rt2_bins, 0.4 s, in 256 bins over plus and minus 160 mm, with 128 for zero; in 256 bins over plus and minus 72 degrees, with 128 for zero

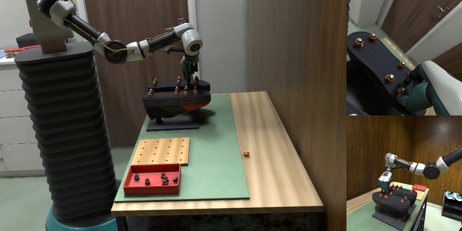R 523 -323 964, 0 -1 -100, 14 99 -1, 4, tips 14 33 124, 16 60 125, 7 44 67, -10 40 60, -21 40 54. Base. Camera 72 -1786 1439, 23 90 -38, 96 -28 -9

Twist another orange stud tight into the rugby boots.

0 128 128 128 128 128 69 255 128 128 128 128 128 128 128 128 125 128 129 126 128 129 125 128 128 128
